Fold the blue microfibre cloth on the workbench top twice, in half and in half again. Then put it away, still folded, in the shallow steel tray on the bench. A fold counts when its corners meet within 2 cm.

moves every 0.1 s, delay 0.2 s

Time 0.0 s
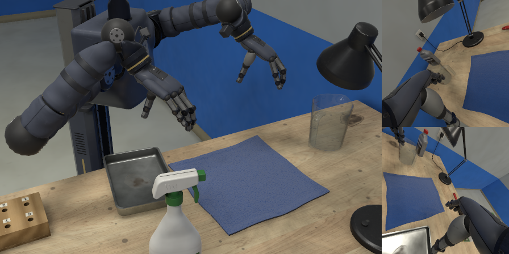C531 R485625473500600500595500468096t515488623i521606624m504606625r487607622l472604602e405630461 L549631537500600500405500532096t515512623i521394624m504394625r487393622l472396602e539599624

hold
R500498500 L500498500
R500494500e500494500 L500494500e500494500
R500489501e500489500 L500489500e500488500
R500484501e500485500 L500484501e500484500
R500480500e500480500 L499479501e500481500
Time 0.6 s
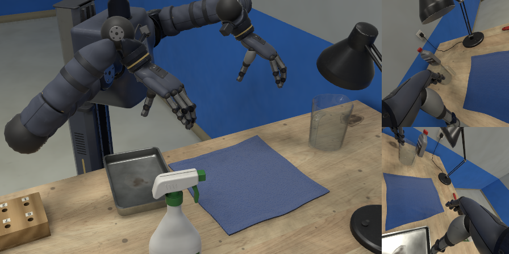C531 R485623473500600500595500468096t515488623i521606624m504606625r487607622l472604602e405628461 L549629537500600500405500532096t515512623i521394624m504394625r487393622l472396602e539598624

R500475500e500475500 L500475501e499477500
R499476501e500476500 L500476500e499478500
R499479501e500480500 L500479500e500480500
R500479500e500479500 L500479500e500480500
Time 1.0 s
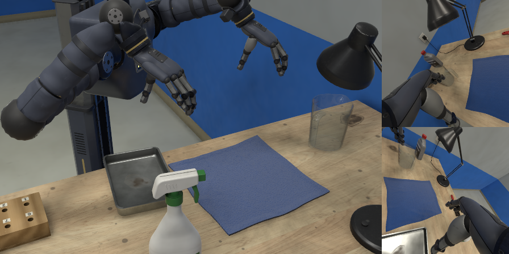C531 R485615473500600500595500468096t515488623i521606624m504606625r487607622l472604602e405619461 L549621537500600500405500532096t515512623i521394624m504394625r487393622l472396602e539589624

R501480500e500480500 L500481500e500481500
R500482500e500482500 L500482500e500482500
R500482500e500483500 L500483500e500482500
R500483500e500483500 L500483500e500482500
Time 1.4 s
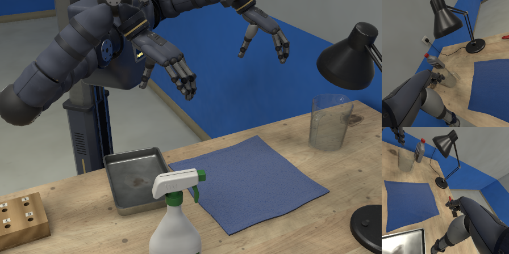C531 R485604473500600500595500468096t515488623i521606624m504606625r487607622l472604602e405610461 L549611537500600500405500532096t515512623i521394624m504394625r487393622l472396602e539580623

R500482500e500483500 L500482501e500482500
R500482501e500483500 L500482501e501482500
R500479501e500479500 L500479500e500480500
R500480500e500480500 L500480500e500480500
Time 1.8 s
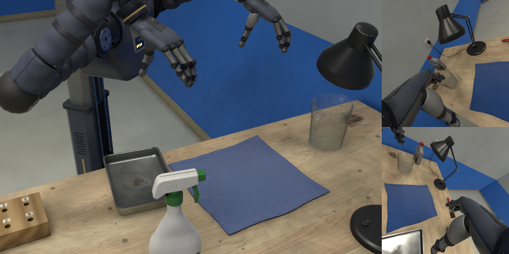C531 R485597473500600500595500468096t515488623i521606624m504606625r487607622l472604602e405602461 L549603537500600500405500532096t515512623i521394624m504394625r487393622l472396602e539572624

R500480500e500480500 L499480500e500480500
R500481500e500481500 L500481501e500480500
R500481500e500481500 L500481501e500481500
R500481501e500482500 L500481500e500482500
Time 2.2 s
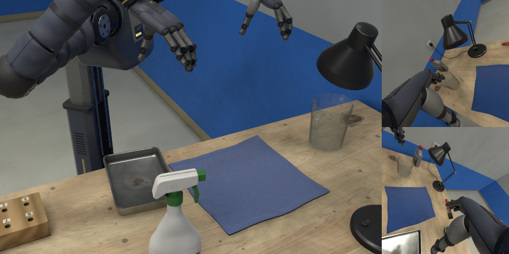C531 R485589473500600500595500468096t515488623i521606624m504606625r487607622l472604602e405593461 L549595537500600500405500532096t515512623i521394624m504394625r487393622l472396602e539563623

R500481501e500482500 L500481500e500482500
R500482500e499482500 L500482500e500482500
R500484500e499484500 L500484500e501483500
R499488500e500489500 L500489500e502485501
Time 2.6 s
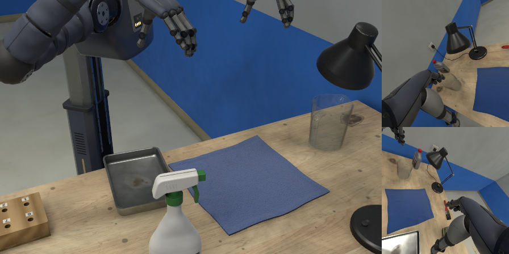C531 R485579473500600500595500468096t515488623i521606624m504606625r487607622l472604602e405585461 L549585537500600500405500532096t515512623i521394624m504394625r487393622l472396602e539555623

L500495501
hold
R501499500 L500499500
hold
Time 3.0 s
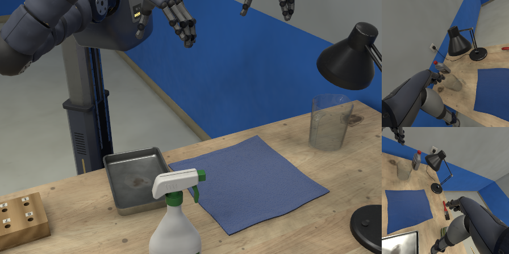C531 R485575473500600500595500468096t515488623i521606624m504606625r487607622l472604602e405580461 L549582537500600500405500532096t515512623i521394624m504394625r487393622l472396602e539549624

hold
hold
R500500501
R501500502501501499500
R503501503504502499500
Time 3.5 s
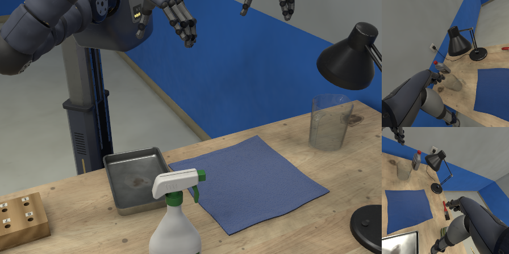C531 R485575473500600500595500468096t515488623i521606624m504606625r487607622l472604602e405580461 L549581537500600500405500532096t515512623i521394624m504394625r487393622l472396602e539549624

R506502505506502498500
R508503507508503497500
R510503508511505496500
R512503510514506495500
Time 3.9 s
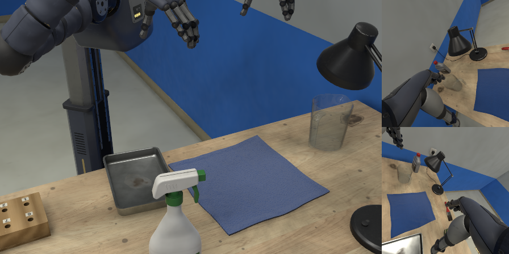C531 R487576475503600507594500465096t515488623i521606624m504606625r487607622l472604602e405580461 L549581537500600500405500532096t515512623i521394624m504394625r487393622l472396602e539549624

R514504512517507494500
R515503513519508494500
R516502515522509495500
R517502516525510495500
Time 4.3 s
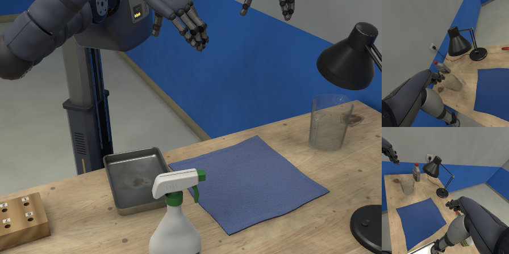C531 R493577481512595529590502456096t515488623i521606624m504606625r487607622l472604602e406582462 L549581537500600500405500532096t515512623i521394624m504394625r487393622l472396602e539549624

R519500516528512495500
R519499516531513496500
R519497515533513497500
R520495513536514499500e499509502
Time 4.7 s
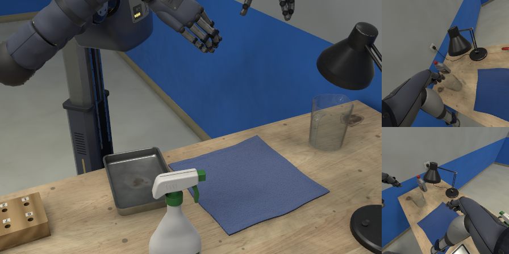C531 R502577489526575560582516445096t515488623i521606624m504606625r487607622l472604602e406586462 L549581537500600500405500532096t515512623i521394624m504394625r487393622l472396602e539549624

R520494511539515500500e498508502
R520494508541515501500
R519493504544515503500
R519492500546515505500
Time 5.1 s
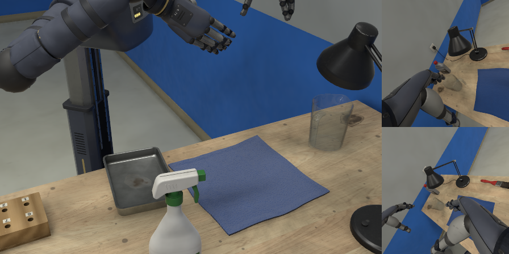C531 R512574495543532584570547446096t515488623i521606624m504606625r487607622l472604602e406590463 L549582537500600500405500532096t515512623i521394624m504394625r487393622l472396602e539549624

R519494496548515506500
R518497491550515508500
R517500486552514509500e497512505
R516503482553513509500e497511505
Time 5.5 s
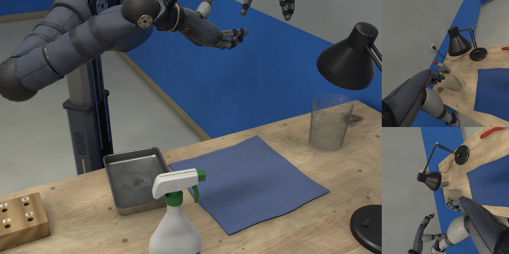C531 R521568494562476575556580479096t515488623i521606624m504606625r487607622l472604602e406596464 L549581537500600500405500532096t515512623i521394624m504394625r487393622l472396602e539549624

R515508479554512510500e498514506
R513513477555511511500e498514506
R512518475555510510500e497513506
R511524474555509510500e498513506
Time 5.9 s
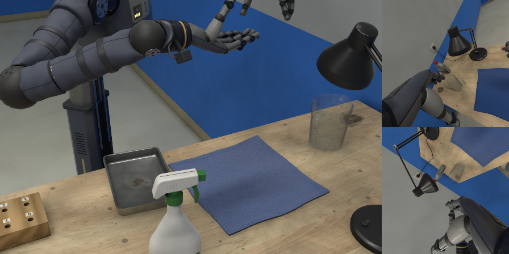C531 R529569484579444525545580540096t515488623i521606624m504606625r487607622l472604602e405602466 L548581537500600500405500532096t515512623i521394624m504394625r487393622l472396602e539549624

R509528475556509509500e498513506
R506532476555509508500e497511506
R504536478554508507500e497511507
R502539480553508505500e497512507
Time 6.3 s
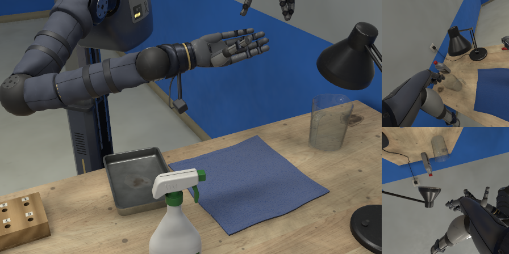C531 R534581470585459468546530584096t515488623i521606624m504606625r487607622l472604602e404608469 L549582537500600500405500532096t515512623i521394624m504394625r487393622l472396602e539549624

R500541483551509504500
R499543485549510504500e497510507
R497542488547510502500e497509507
R495541490545510500500e497509507
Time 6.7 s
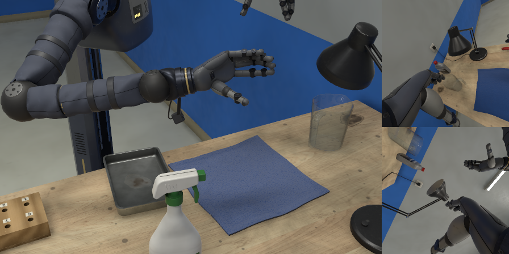C531 R534601460581505441557466575096t515488623i521606624m504606625r487607622l472604602e403613472 L549581537500600500405500532096t515512623i521394624m504394625r487393622l472396602e539549624

R494541493542511500500e497508506
R493540495539511500500e498507506
R493538496536511499500e498507505
R492535498533512498500e498506505
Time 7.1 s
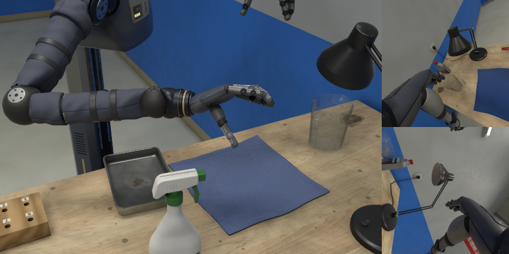C531 R532621456571546446566430528096t515488623i521606624m504606625r487607622l472604602e401617475 L549581537500600500405500532096t515512623i521394624m504394625r487393622l472396602e539549624

R491532499530512498500e498505505
R491529500526511499500e498505504
R492527500523510499500e498505504
R492524501520509499500e499503503
